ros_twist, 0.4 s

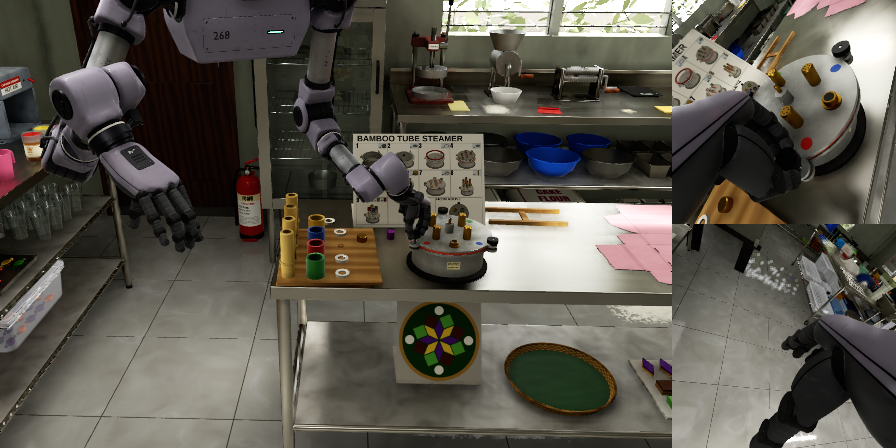R 481 -310 413, 0 0 -100, 82 57 0, 96, tips 15 -12 123, 26 105 124, 5 106 125, -16 106 122, -40 102 103. L 209 378 133, 0 0 -100, 34 -94 0, 23, tips 15 -28 124, 22 -66 125, 5 -65 125, -12 -43 55, -28 -40 50. Base. Camera 1321 -464 806, -79 43 -43, 48 88 0

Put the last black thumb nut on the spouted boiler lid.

right_twist: {linear: {x: 0.000, y: 0.000, z: 0.000}, angular: {x: 0.00, y: 0.00, z: 0.00}}
right_gripper: {position: 0.096}
right_thumb: {thumb_x: 0.000, thumb_y: 0.000, thumb_z: 0.000}
right_index: {index_x: 0.000, index_y: 0.000, index_z: 0.000}
right_middle: {middle_x: 0.000, middle_y: 0.000, middle_z: 0.000}
right_ring: {ring_x: 0.000, ring_y: 0.000, ring_z: 0.000}
right_little: {little_x: 0.000, little_y: 0.000, little_z: 0.000}
left_twist: {linear: {x: 0.002, y: 0.000, z: -0.012}, angular: {x: 0.00, y: 0.00, z: 0.00}}
left_gripper: {position: 0.008}
left_thumb: {thumb_x: 0.000, thumb_y: 0.006, thumb_z: 0.001}
left_index: {index_x: 0.000, index_y: -0.003, index_z: 0.002}
left_middle: {middle_x: 0.000, middle_y: -0.003, middle_z: 0.002}
left_ring: {ring_x: 0.000, ring_y: 0.000, ring_z: 0.000}
left_little: {little_x: 0.000, little_y: 0.000, little_z: 0.000}
cmd_vel: {linear: {x: 0.000, y: 0.000}, angular: {z: 0.000}}
